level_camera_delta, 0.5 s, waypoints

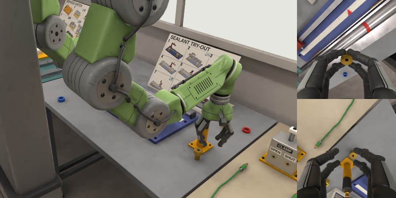R 238 575 765, 0 100 0, -100 0 -2, 35, tips 18 -26 146, 18 26 147, -18 26 147, -18 -25 147. L -140 509 1196, 1 100 0, 8 0 -100, 2, tips 19 8 145, 18 -9 145, -18 -10 145, -18 12 145. Base. Camera 693, 2 49 87, 100 -5 0

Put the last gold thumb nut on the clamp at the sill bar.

R477521528500479500501t500499501i500500500m500500500r500500500 L394511581500464501498t500494497i500510495m500510495r500489495 B500500500
